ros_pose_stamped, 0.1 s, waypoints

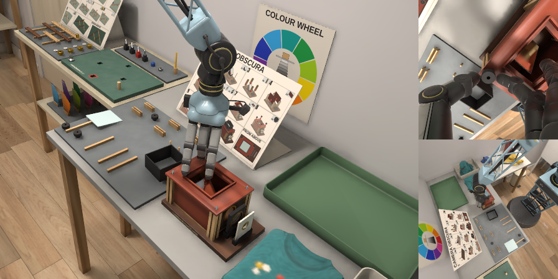R 671 -221 147, 0 0 -100, -83 -56 1, 28, tips 0 -27 176, 30 94 177, 0 24 178, -30 99 175. Camera 55 -749 768, 62 52 -59, 69 -72 10
pose: {position: {x: 0.6711, y: -0.2213, z: 0.1474}, orientation: {x: 0.882, y: -0.471, z: 0.000, w: 0.003}}
gripper: {position: 0.0281}
thumb: {thumb_x: 0.0000, thumb_y: -0.0269, thumb_z: 0.1756}
index: {index_x: 0.0303, index_y: 0.0943, index_z: 0.1767}
middle: {middle_x: 0.0000, middle_y: 0.0245, middle_z: 0.1779}
ring: {ring_x: -0.0303, ring_y: 0.0989, ring_z: 0.1751}

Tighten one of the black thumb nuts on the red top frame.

pose: {position: {x: 0.6710, y: -0.2214, z: 0.1467}, orientation: {x: 0.985, y: -0.170, z: 0.000, w: -0.002}}
gripper: {position: 0.0299}
thumb: {thumb_x: 0.0000, thumb_y: -0.0277, thumb_z: 0.1755}
index: {index_x: 0.0303, index_y: 0.1117, index_z: 0.1675}
middle: {middle_x: 0.0000, middle_y: 0.0261, middle_z: 0.1774}
ring: {ring_x: -0.0303, ring_y: 0.1158, ring_z: 0.1644}
